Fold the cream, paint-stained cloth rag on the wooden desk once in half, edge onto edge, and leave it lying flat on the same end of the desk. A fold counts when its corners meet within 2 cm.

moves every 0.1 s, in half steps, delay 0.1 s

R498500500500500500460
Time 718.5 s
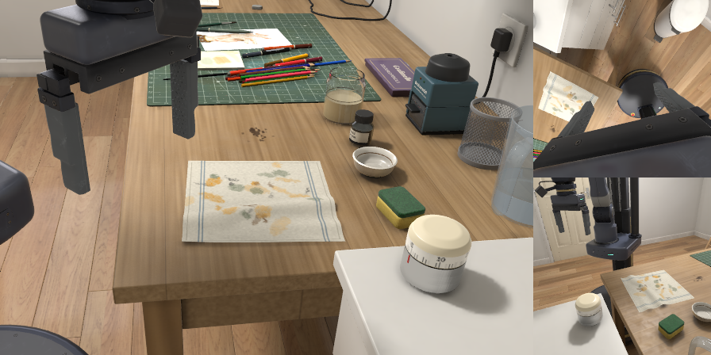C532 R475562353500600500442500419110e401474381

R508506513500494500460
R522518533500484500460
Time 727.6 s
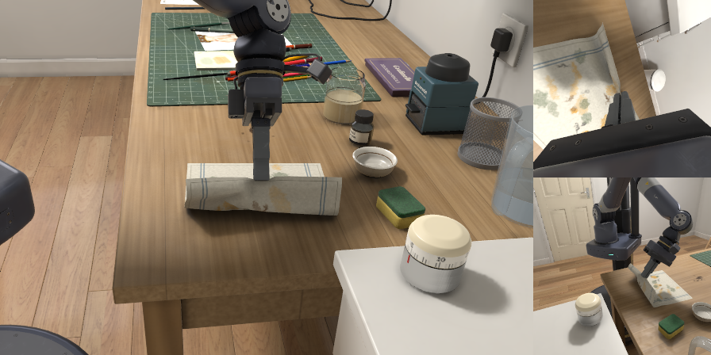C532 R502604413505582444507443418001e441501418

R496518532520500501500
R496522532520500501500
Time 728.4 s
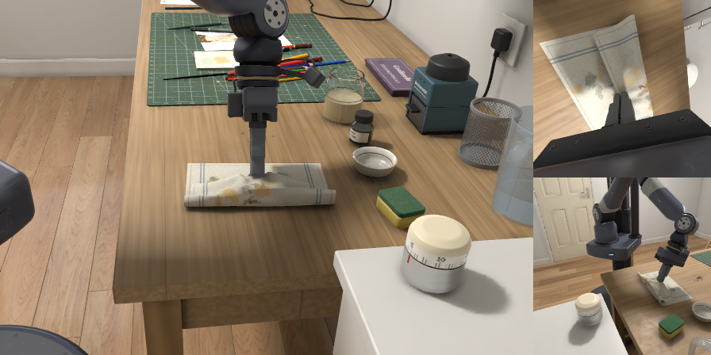C532 R501613431503592460508460409001e442505423

R493506556476500499500
R494504548474500497500
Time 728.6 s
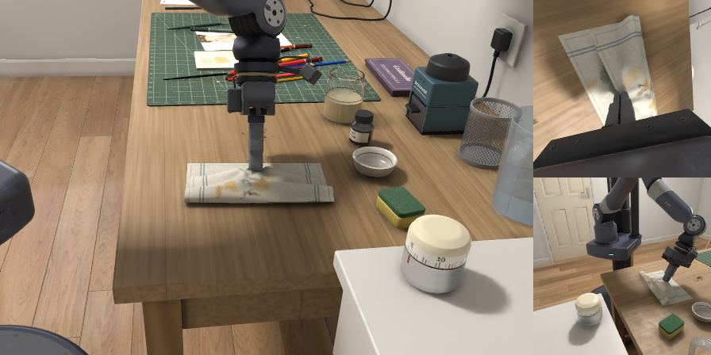C532 R500614438503588452508452413002e442510430

R495502538476500497500
R496500528480500497500
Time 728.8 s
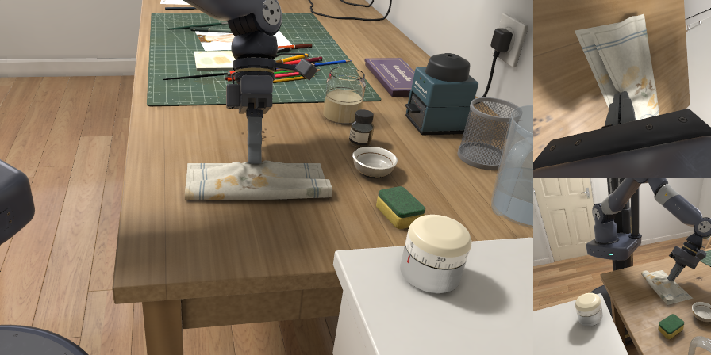C532 R500615442504583444507444417001e443514435

R497500520486500498500
R499500510492500499500
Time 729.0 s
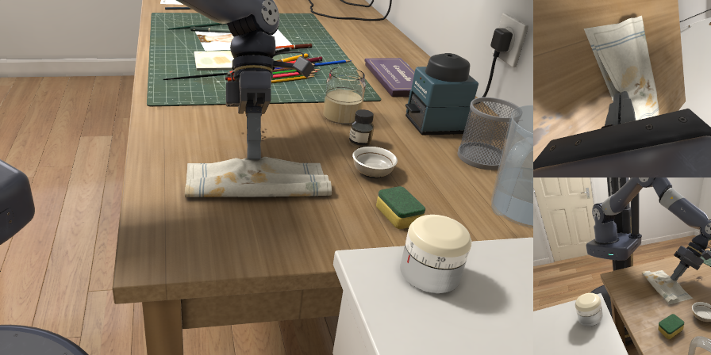C532 R500615445505580440506439421001e443518438

hold
hold
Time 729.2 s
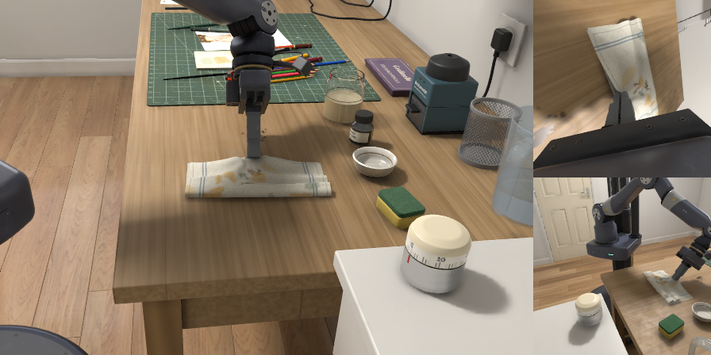C532 R500615445505579438506438422001e443519439

hold
R498498500500500500513
hold
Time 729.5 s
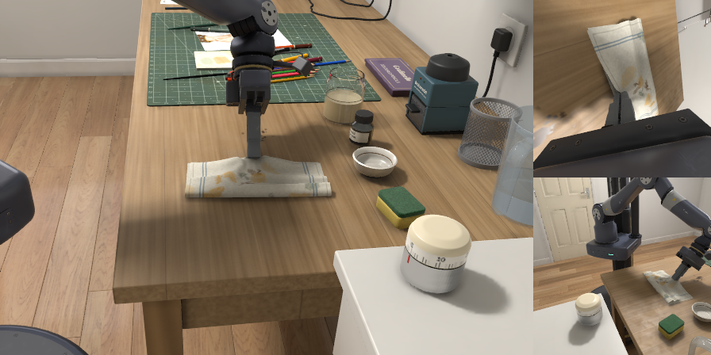C532 R500615445505579439506438422004e443519439

hold
hold
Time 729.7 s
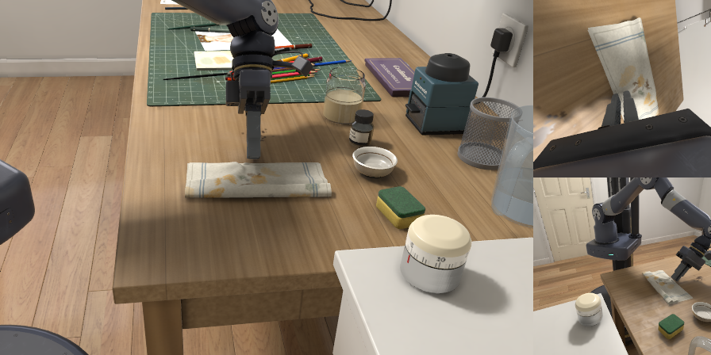C532 R500615445505579438506438422014e443519439

R499492504502502498500
R498478516506506497500
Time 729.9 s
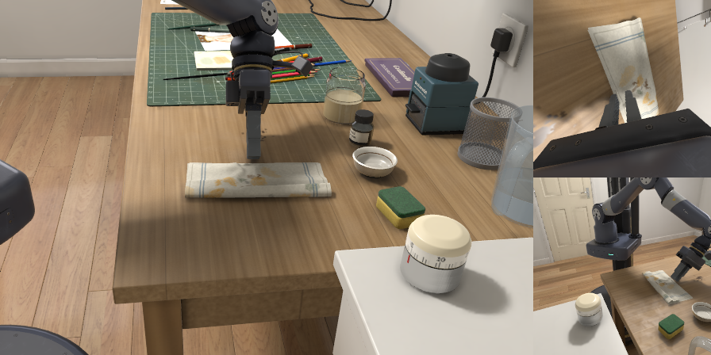C532 R500615445505579439506438422014e443518439

R496466518513520494519
R495462507522538487500
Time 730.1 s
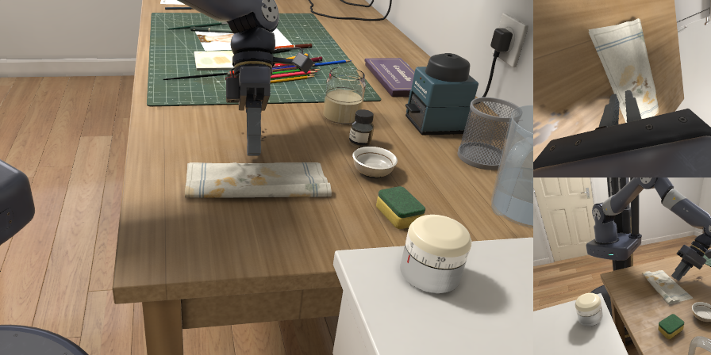C532 R499611448503582442499442418018e442516438

R497464490529552481540
R499468476531560480540
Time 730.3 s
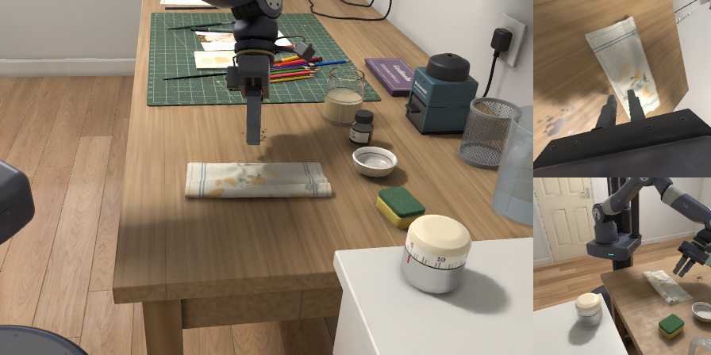C532 R499607447499587451479452415036e441511433

R500478468531564480540
R501484462529568479540
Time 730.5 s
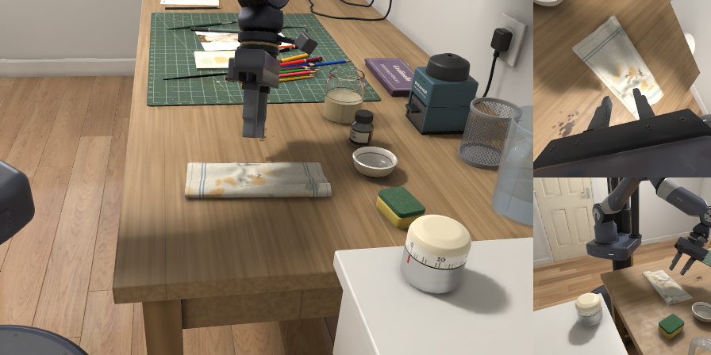C532 R499605444495592462456464418054e441506427

R501490458527570481540
R502496454526568483540
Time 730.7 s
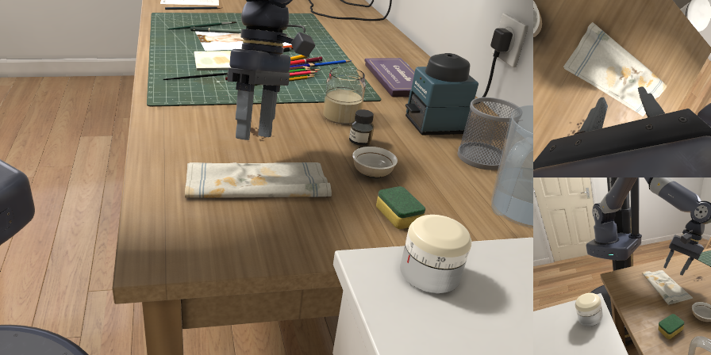C532 R500604441493595471438473426068e440502421

R502504452524568483538
R504510450522568485500
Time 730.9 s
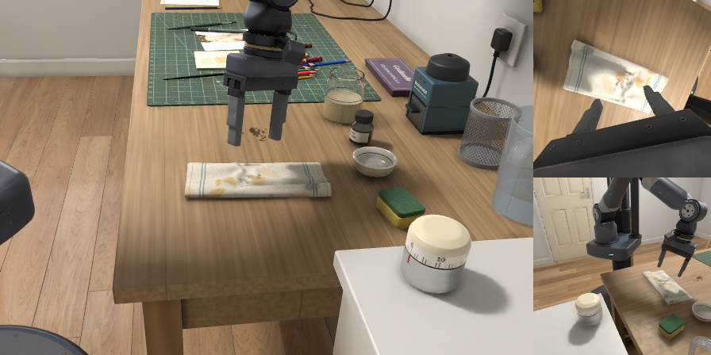C532 R500604434494599484416486448090e439498415

R504522452520564486500
R504536454518558488500
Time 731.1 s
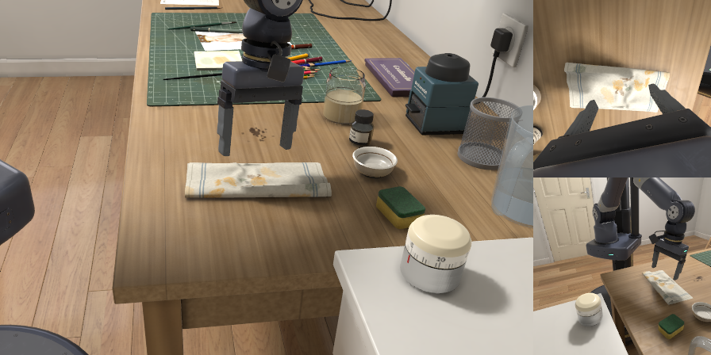C532 R501605430495600491407493464104e439496410

R502544466513544492500
R502542482507524495500
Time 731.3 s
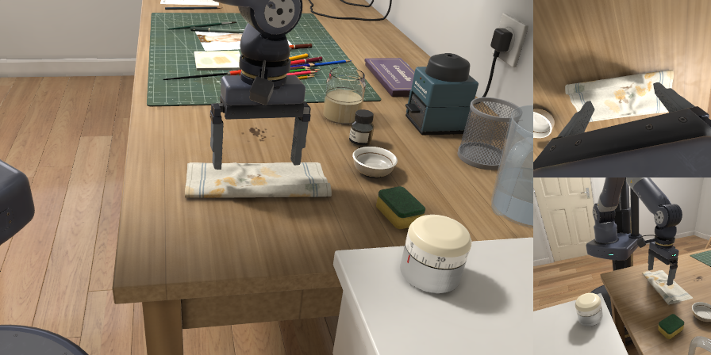C532 R501610426498600498401498484110e441497407

R499536492502510498500
R499526496
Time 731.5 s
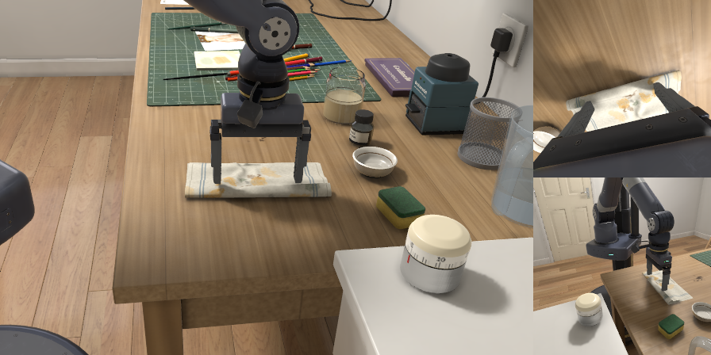C532 R501615424499600500400499491110e442499407

R498516498
R498506500
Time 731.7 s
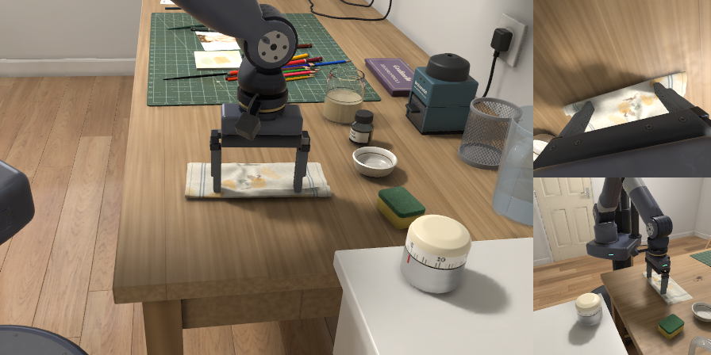C532 R502618424499600500400499492110e443500407

R498500500500500498500
hold
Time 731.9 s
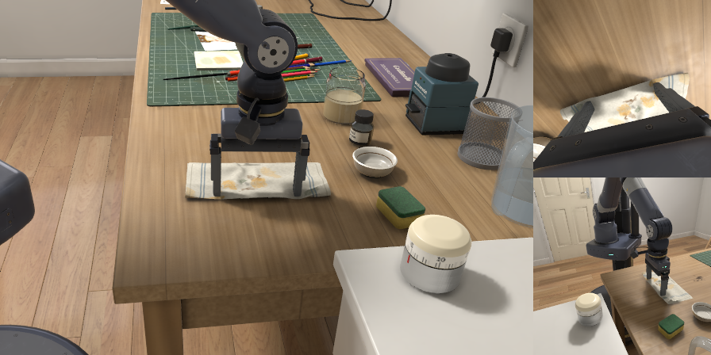C532 R501618424500600500400500492110e443500407

hold
hold
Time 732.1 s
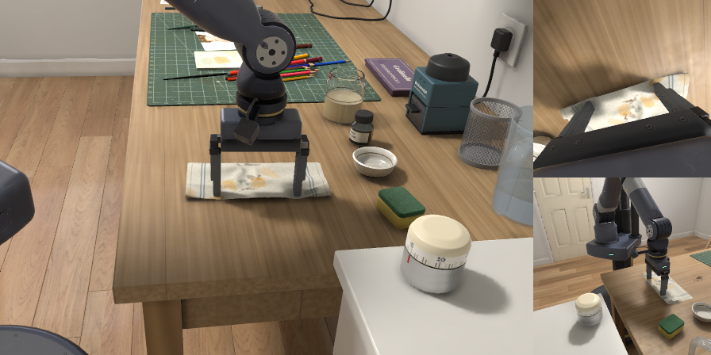C532 R501618424500600500400500492110e443499407

R498476500
R498452500
R498424500
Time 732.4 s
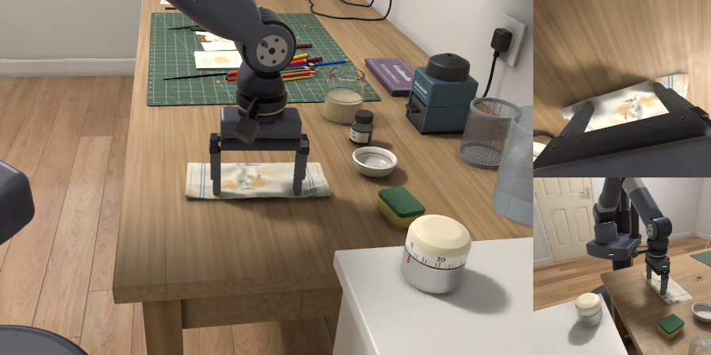C532 R502614424500600500400500492110e441497407

R498406498
R498402498
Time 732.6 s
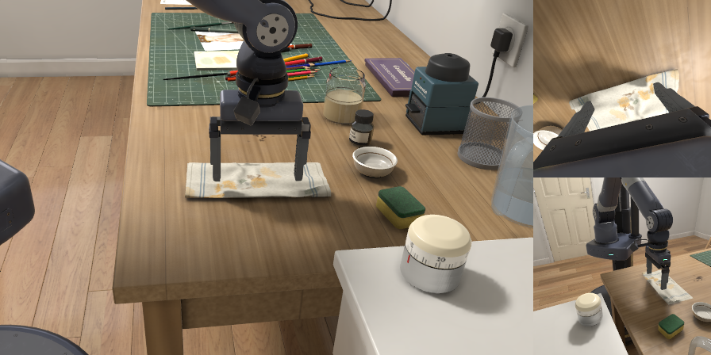C532 R501606424500600500400500492110e436493405

R498412500
R498436500
